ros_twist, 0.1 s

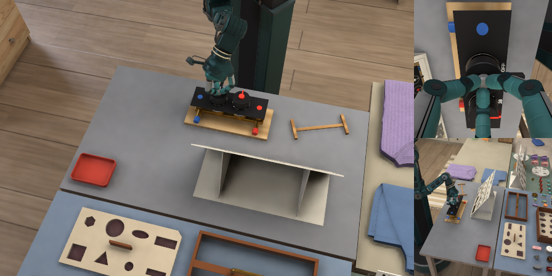R 247 202 143, 0 0 -100, -99 -13 0, 8, tips 0 -12 151, 11 6 150, -11 6 151. Base. Camera 807 928 1321, -30 -43 -85, -79 61 -3

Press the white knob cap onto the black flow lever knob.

twist: {linear: {x: -0.007, y: 0.007, z: 0.002}, angular: {x: 0.00, y: 0.00, z: 0.00}}
gripper: {position: 0.001}
thumb: {thumb_x: 0.000, thumb_y: 0.000, thumb_z: 0.000}
index: {index_x: 0.000, index_y: 0.000, index_z: 0.000}
middle: {middle_x: 0.000, middle_y: 0.000, middle_z: 0.000}
cmd_vel: {linear: {x: 0.000, y: 0.000}, angular: {z: 0.00}}
